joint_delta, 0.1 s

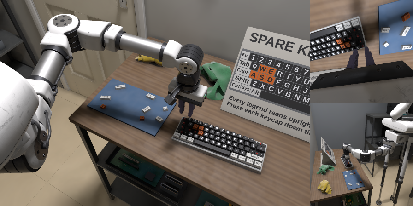R joints -28 94 94 112 88 84 97, 653 -213 892, 2 0 -100, 0 100 0, 20. Torso joints 643. Base. Camera 131 -406 1571, 56 34 -75, 46 -88 -5

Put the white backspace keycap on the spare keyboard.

R416499496516511498586521 T504 B500500500
